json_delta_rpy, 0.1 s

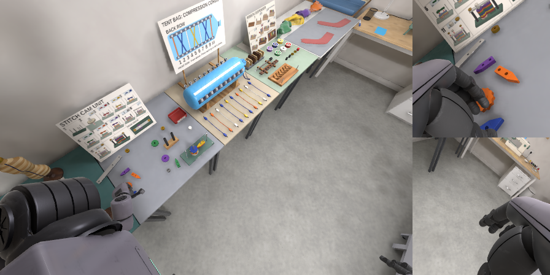R 455 -425 329, 0 0 -100, 100 0 0, 96, tips 15 -12 123, 26 105 124, 5 106 125, -16 106 122, -40 102 103. L 15 415 56, 1 0 -100, 3 -100 0, 29, tips 15 -25 125, 22 -69 126, 5 -69 125, -11 -40 66, -27 -38 59. Base. Head 45 62. Camera 205 45 916, 33 33 -88, 71 -71 0

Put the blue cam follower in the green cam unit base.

{"left": {"position": {"x": -7.3, "y": 1.1, "z": -4.7}, "rotation": {"roll": 0.0, "pitch": 0.0, "yaw": 0.1}, "grip": 0.31}}
